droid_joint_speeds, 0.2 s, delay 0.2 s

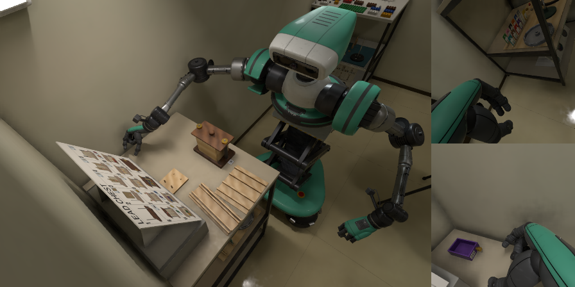R joints 91 69 -76 90 -144 65 -50, 695 -473 869, 68 13 -72, 14 -99 -5, 38, tips 15 11 124, 15 83 126, 6 44 74, -10 40 66, -21 39 60. L joints -35 33 36 116 80 -60 -60, 306 409 608, 0 0 -100, -80 60 0, 13, tips 15 -33 124, 24 -61 125, 7 -61 125, -10 -40 66, -21 -39 60. Torso joints 134. Base. Camera 862 297 1672, -41 -48 -78, -67 74 -9

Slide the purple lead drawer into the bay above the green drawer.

[0.00, -0.10, 0.00, -0.16, 0.00, -0.05, -0.04, 0.61, 0.000, 0.000, 0.000, 0.000, 0.000, 0.000, 0.000, 0.000, 0.000, 0.000, 0.000, 0.000, 0.000, 0.000, 0.000, 0.00, 0.00, 0.00, 0.00, 0.00, 0.00, 0.00, 0.86, 0.000, 0.000, 0.000, 0.000, 0.000, 0.000, 0.000, 0.000, 0.000, 0.000, 0.000, 0.000, 0.000, 0.000, 0.000, 0.000, 0.000, 0.000, 0.00]
